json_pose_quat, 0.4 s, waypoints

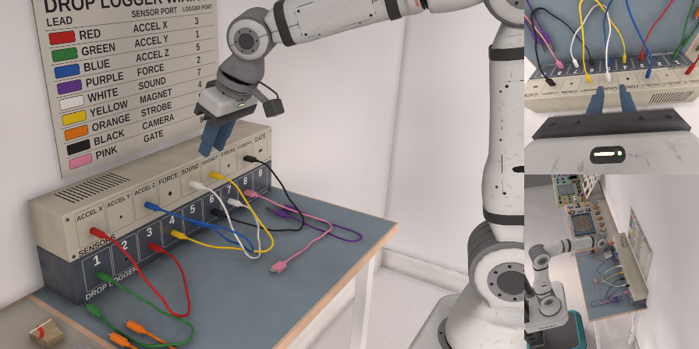R 554 113 1038, 42 0 -91, 0 100 0, 28. Camera -14 751 1340, 54 -75 -39, -81 -58 0
{"arm": {"position": [0.554, 0.113, 1.038], "rotation": [0.217, 0.002, 0.976, 0.001], "gripper": 0.028}}

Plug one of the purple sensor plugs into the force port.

{"arm": {"position": [0.540, -0.014, 1.017], "rotation": [0.214, 0.007, 0.977, -0.003], "gripper": 0.029}}
